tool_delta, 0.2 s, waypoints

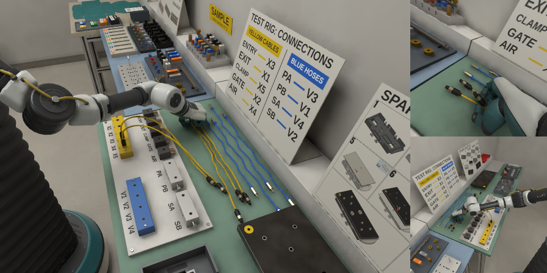R -52 635 830, -11 97 22, 87 -1 50, 0, tips 19 38 104, 20 53 105, 6 44 70, -10 40 63, -21 40 56. Base. Camera 1480, 0 64 77, 100 0 0

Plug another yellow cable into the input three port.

R502499490500500500500t502518490i503485491m500500498r500500498l501501498
